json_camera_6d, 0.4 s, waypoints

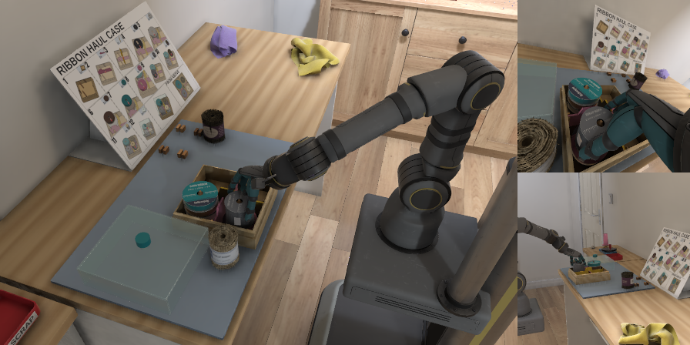R -41 63 914, -37 80 47, -46 -60 65, 50, tips 13 -4 105, 12 82 105, 5 36 60. Base. Camera 749, 0 -74 -67
{"arm": {"position": [-0.041, 0.063, 0.914], "rotation": [-0.806, -0.021, -0.592, -0.465, -0.598, 0.653], "gripper": 0.050, "thumb": [0.013, -0.004, 0.105], "index": [0.012, 0.082, 0.105], "middle": [0.005, 0.036, 0.060]}, "base": [0.000, 0.000, 0.000]}

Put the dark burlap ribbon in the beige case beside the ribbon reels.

{"arm": {"position": [-0.044, 0.032, 0.907], "rotation": [-0.808, -0.023, -0.589, -0.461, -0.599, 0.655], "gripper": 0.054, "thumb": [0.013, -0.007, 0.105], "index": [0.012, 0.085, 0.105], "middle": [0.005, 0.037, 0.062]}, "base": [0.000, 0.000, 0.000]}
